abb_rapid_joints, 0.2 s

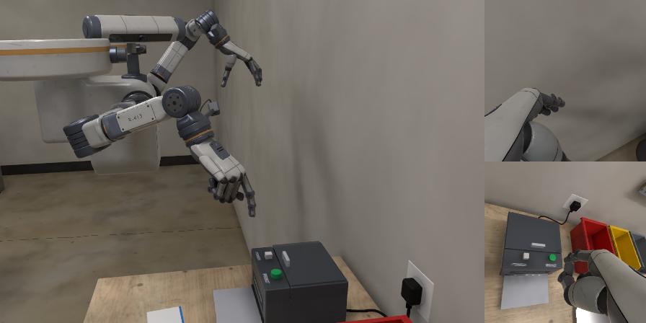R joints 97 112 -77 86 83 -83 6, 255 -596 259, -14 9 -98, 83 -54 -17, 0, tips 33 78 94, 29 110 121, 5 40 64, -10 38 59, -22 38 54. L joints 143 21 -95 100 105 -88 78, 384 -3 440, 0 0 -100, -100 0 0, 96, tips 15 12 123, 21 -106 124, 4 -106 125, -13 -107 122, -28 -104 102. Torso joints 688. Camera 191 -1358 582, 13 95 -29, 99 -15 -2
T_ROB_R: MoveAbsJ [97.4,111.7,-76.7,86.1,82.8,-83.0,6.0], vmax, fine, tool0;
T_ROB_R: g_MoveTo 0.0;
T_ROB_R: Set_thumb [33.1,77.9,94.2];
T_ROB_R: Set_index [28.7,109.9,121.2];
T_ROB_R: Set_middle [5.4,40.3,64.0];
T_ROB_R: Set_ring [-9.6,37.8,58.9];
T_ROB_R: Set_little [-21.9,37.7,54.4];
T_ROB_L: MoveAbsJ [142.8,20.8,-95.2,99.6,104.6,-88.1,77.9], vmax, fine, tool0;
T_ROB_L: g_MoveTo 96.0;
T_ROB_L: Set_thumb [15.0,12.0,123.1];
T_ROB_L: Set_index [21.1,-105.6,124.2];
T_ROB_L: Set_middle [4.0,-106.2,125.3];
T_ROB_L: Set_ring [-12.6,-106.9,121.5];
T_ROB_L: Set_little [-28.2,-104.3,102.2];
Set_torso [687.5];

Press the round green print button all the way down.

Stop;
